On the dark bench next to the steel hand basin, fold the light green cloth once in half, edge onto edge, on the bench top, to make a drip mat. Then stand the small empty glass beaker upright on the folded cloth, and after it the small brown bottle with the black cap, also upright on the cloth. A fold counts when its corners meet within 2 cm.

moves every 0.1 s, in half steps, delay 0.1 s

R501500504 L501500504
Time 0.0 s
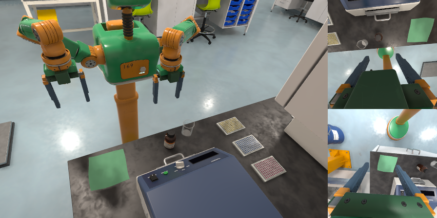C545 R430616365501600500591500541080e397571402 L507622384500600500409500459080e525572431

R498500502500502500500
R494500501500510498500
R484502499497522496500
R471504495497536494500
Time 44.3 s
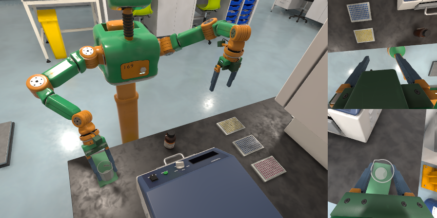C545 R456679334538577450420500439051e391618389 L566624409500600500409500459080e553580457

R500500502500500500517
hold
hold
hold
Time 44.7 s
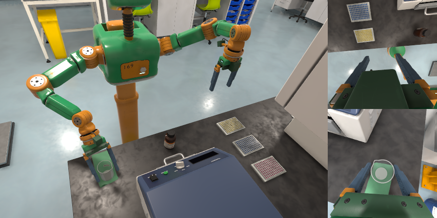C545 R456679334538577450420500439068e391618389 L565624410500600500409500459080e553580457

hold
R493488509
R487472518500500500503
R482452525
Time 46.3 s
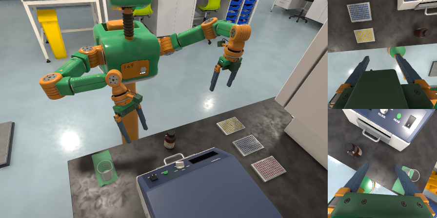C545 R483652362535588468435498424079e412607378 L566624409500600500409501459080e553580457

R589524550507486507500
R585524547507488505500
R579524546504490501500
R565522538504492499500
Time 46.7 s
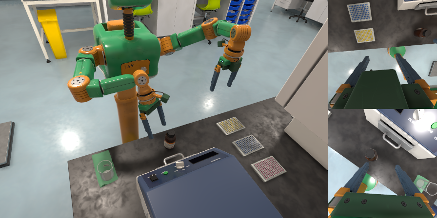C545 R505657374531592478444499417079e434608377 L566624410500600500409501459080e553580457

R545516527502494500500
R525510514
R509502507502498498500
hold
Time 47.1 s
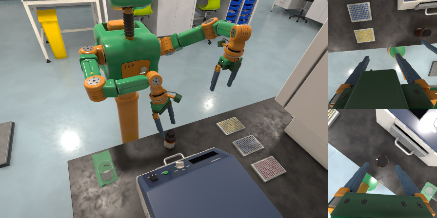C545 R514661378530593480447499415079e445609380 L566624410500600500409500459080e553580457

hold
R498504500
R504520499500500498500
R512538496
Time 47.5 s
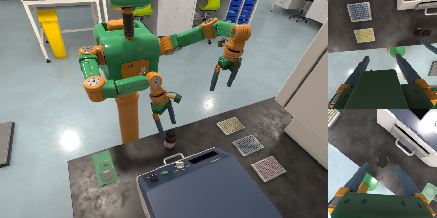C545 R514661378531593481447500415079e445610380 L566624410500600500409500459080e553580457

R515548493498500498500
R513550494
R513548492500500498500
R511542492
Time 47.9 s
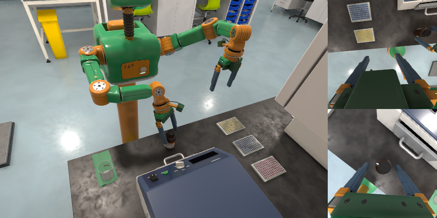C545 R518672377532593480447500415079e448615381 L566624410500600500409500459080e553580457

R509538494
R507532495
R504520497
hold
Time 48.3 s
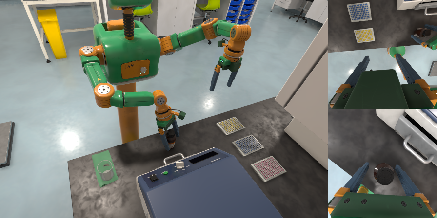C545 R521680375532593480447500415079e450620383 L566624410500600500409500459080e553580457

hold
R498498500500500498463
hold
hold
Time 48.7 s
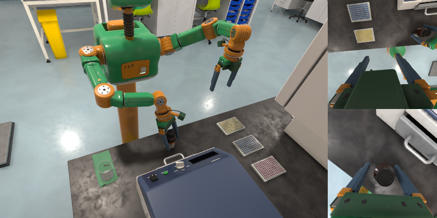C545 R521681375533592480447500415074e450620383 L566624410500600500409500459080e553580457

hold
R496496501
R490478500
R484460499500500500492
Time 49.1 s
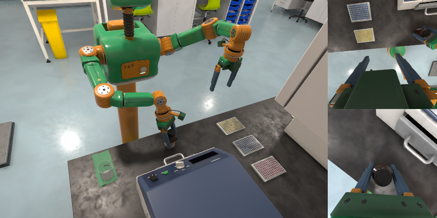C545 R521680375533592480447500415049e450620383 L566624410500600500409500459080e553580457

R482454499
R486458498
R490476500
R494492501
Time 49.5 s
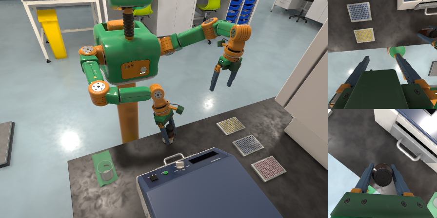C545 R518671374533592480447500415049e447615381 L566624410500600500409500459080e553580457

hold
hold
R475498496500506500500
R447498489500512500500
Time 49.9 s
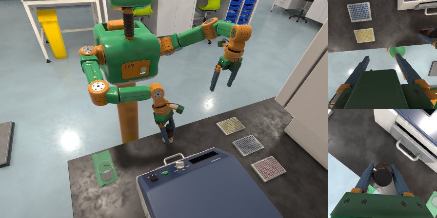C545 R517671374532592480447500415049e447615381 L566624410500600500409500459080e553580457

R422498483500516500500e438496480
R403500480500522502500e428492482
R391502478500526502500
R387504480501528504500
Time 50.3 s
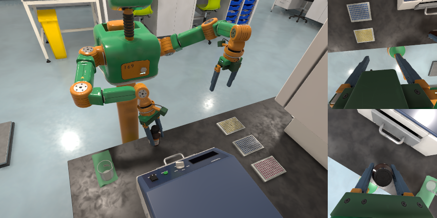C545 R500670370530592475435501424049e433614377 L566624410500600500409500459080e553580457

R387504480503528504500
R389502476503526504500
R389502470501526504500
R391502466501526504500
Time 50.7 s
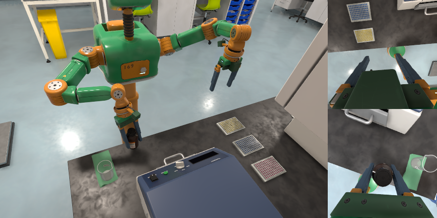C545 R476671364525592470422501438049e412614378 L566624410500600500409500459080e553580457

R394500461500524502500
R400500458500522502500
R414510458500518502500
R431520461498516502500
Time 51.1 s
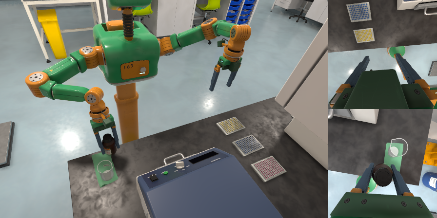C545 R453671355519593467412501452049e394613386 L565624410500600500409500459080e553580457

R460530478498510502500
R489536496
R500524502
hold
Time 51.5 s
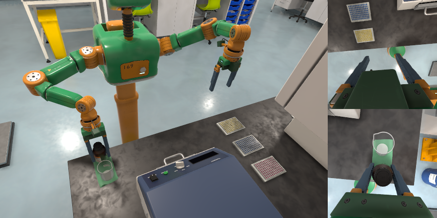C545 R446678351516593466410500457049e390615390 L565624409500600500409500459080e553580457

hold
hold
hold
R500504502
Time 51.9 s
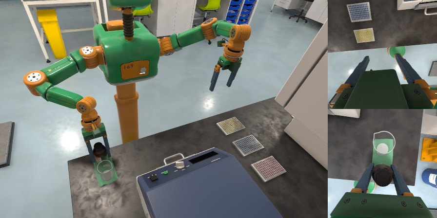C545 R446678351516593466410500457049e390615390 L565624410500600500409500459080e553580457

R500508502
R501510504
R501510506
R501510504e505496495
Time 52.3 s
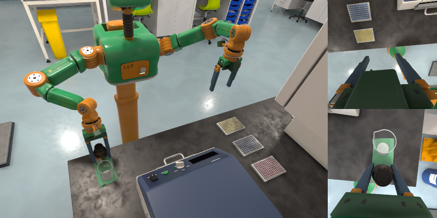C545 R447680351516593466410500457049e390616390 L565624409500600500409500459080e553580457

R498498502e504498497
Re502506500
hold
hold
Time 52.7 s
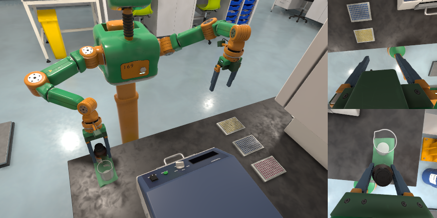C545 R447680351516593466410500457049e390616389 L566624409500600500409500459080e553580456

hold
hold
R500500502500500500519
R500500502
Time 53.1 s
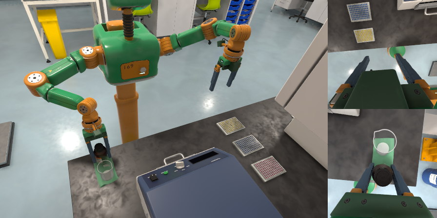C545 R447680351516593466410500457049e390616390 L565624410500600500409500459080e553580457

hold
hold
hold
hold
hold
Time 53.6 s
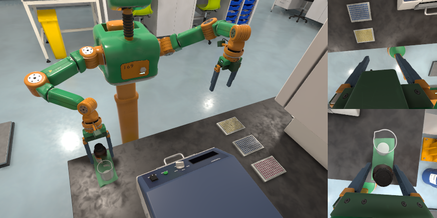C545 R447680351516593466410500457068e390616389 L565624409500600500409500459080e553580457

hold
R497492505
R495476509
R494460515500500500503
R491446518
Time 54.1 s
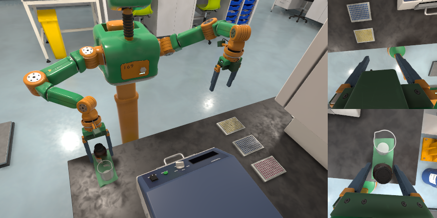C545 R446678352516593466410500457068e389615390 L566624409500600500409500459080e553580457

R489434520500500500506
R489422520
R491416520500500502503
R493422517
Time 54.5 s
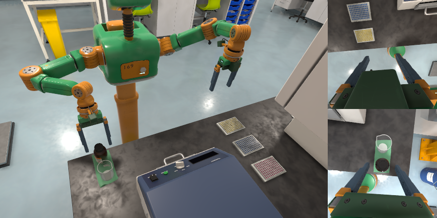C545 R444663356516592466410500457077e386611393 L565624410500600500409500459080e553580457

R494436513
R495454509
R497470507
R499486504
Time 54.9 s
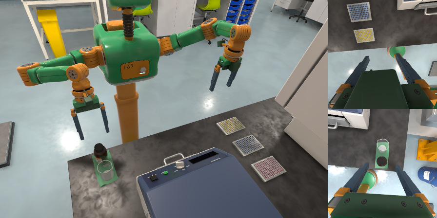C545 R443648358516593466410500457080e386607392 L566624410500600500409500459080e553580457

hold
hold
hold
hold
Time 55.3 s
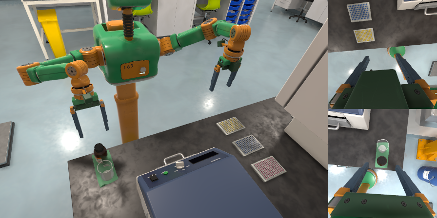C545 R443647359516593466410500457080e387606392 L565624409500600500409500459080e553580457

hold
R500500502
hold
hold
